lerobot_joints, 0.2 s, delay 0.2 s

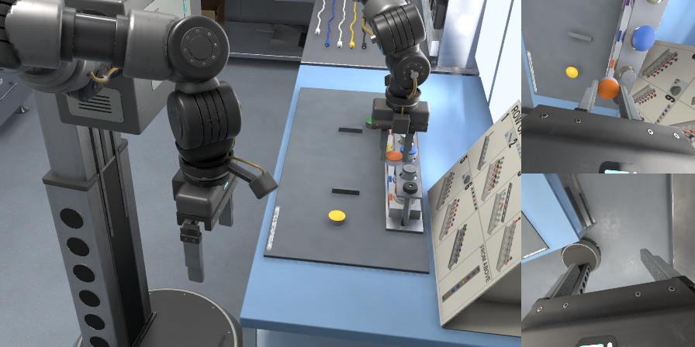R joints -18 125 19 117 -71 27 133, 394 -487 319, 0 0 -100, 0 -100 0, 110. L joints 101 -2 -115 65 -71 21 76, 602 49 167, 0 0 -100, 99 14 0, 36. Torso joints 811. Base. Camera 651 -1112 915, -23 78 -58, 96 28 0
{"right_j1.pos": -18.2, "right_j2.pos": 124.6, "right_j3.pos": 18.6, "right_j4.pos": 117.4, "right_j5.pos": -71.1, "right_j6.pos": 27.2, "right_j7.pos": 133.3, "right_grip.pos": 100, "left_j1.pos": 101.4, "left_j2.pos": -1.6, "left_j3.pos": -115.5, "left_j4.pos": 65.4, "left_j5.pos": -70.8, "left_j6.pos": 21.1, "left_j7.pos": 76.1, "left_grip.pos": 32, "t1.pos": 811.1, "forward.pos": 0.0, "left.pos": 0.0, "turn_left.pos": 0.0}

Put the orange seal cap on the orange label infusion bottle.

{"right_j1.pos": -18.1, "right_j2.pos": 124.5, "right_j3.pos": 18.6, "right_j4.pos": 117.5, "right_j5.pos": -71.1, "right_j6.pos": 27.2, "right_j7.pos": 133.3, "right_grip.pos": 100, "left_j1.pos": 99.8, "left_j2.pos": -4.1, "left_j3.pos": -120.4, "left_j4.pos": 53.3, "left_j5.pos": -70.0, "left_j6.pos": 26.0, "left_j7.pos": 67.5, "left_grip.pos": 24, "t1.pos": 811.2, "forward.pos": 0.0, "left.pos": 0.0, "turn_left.pos": 0.0}
